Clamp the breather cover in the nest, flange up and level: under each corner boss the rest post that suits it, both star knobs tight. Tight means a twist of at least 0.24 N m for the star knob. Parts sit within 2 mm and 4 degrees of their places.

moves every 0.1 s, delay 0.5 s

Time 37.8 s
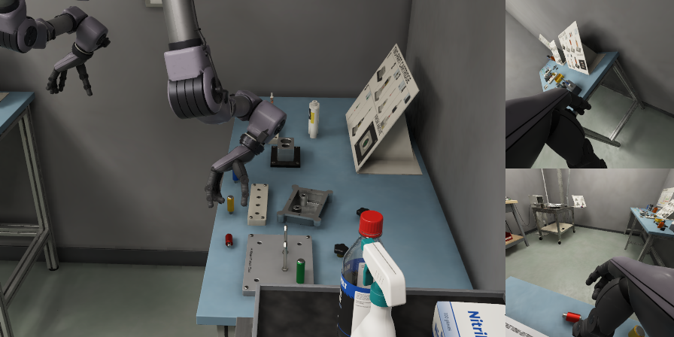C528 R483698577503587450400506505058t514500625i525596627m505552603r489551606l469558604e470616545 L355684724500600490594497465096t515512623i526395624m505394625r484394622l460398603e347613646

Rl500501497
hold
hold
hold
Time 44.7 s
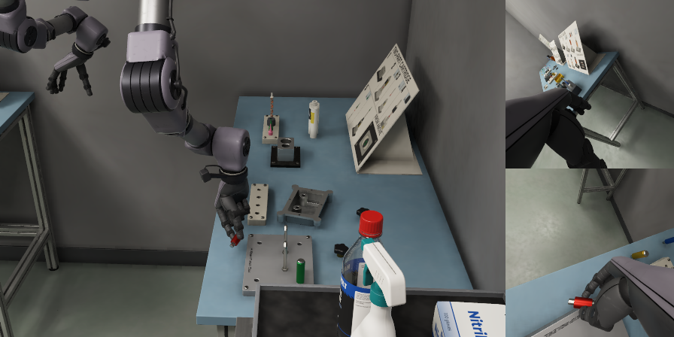C528 R490709556533580449468560573005t515531624i521556626m505545562r488543555l472540551e452600516 L355684724500600490594497465096t515512623i526395624m505394625r484394622l460398603e347613646

R503499491502512487500
R503499491503512487500
R503499490503513487500
R503499491503513487500
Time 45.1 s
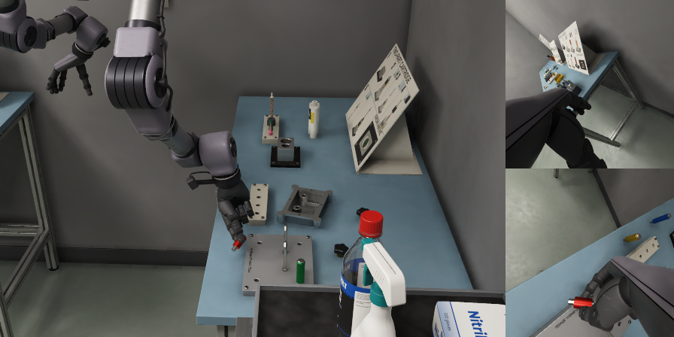C528 R492708551538574445498560580005t515531624i521556626m505545562r488543555l472540551e446598514 L355684724500600490594497465096t515512623i526395624m505394625r484394622l460398603e347613646

R504499492502512487500
R504499491502513487500
R504499491503513487500
R504499491503513487500
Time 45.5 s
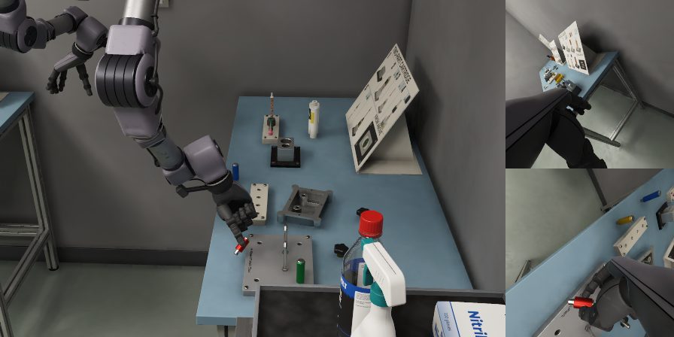C528 R493707547540569440525555580005t515531624i521556626m505545562r488543555l472540551e443597514 L355684724500600490594497465096t515512623i526395624m505394625r484394622l460398603e347613646

R504499492503512487500
R504499492503512487500
R504499491503513487500
R504499491502513488500
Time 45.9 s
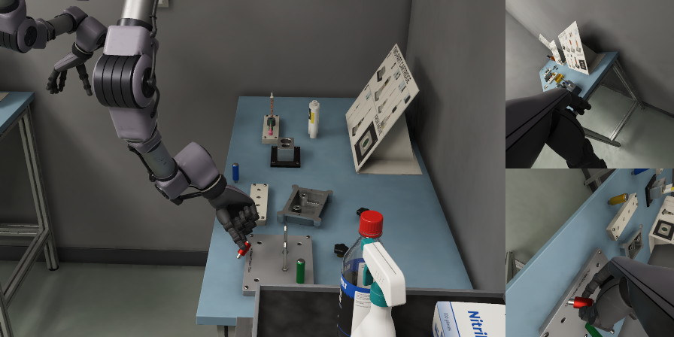C528 R495707544541564435547546575005t515531624i521556626m505545562r488543555l472540551e442598515 L355684724500600490594497465096t515512623i526395624m505394625r484394622l460398603e347613646

R504499492502513487500
R504499491502513487500
R504499491502513488500
R504499491502512488500
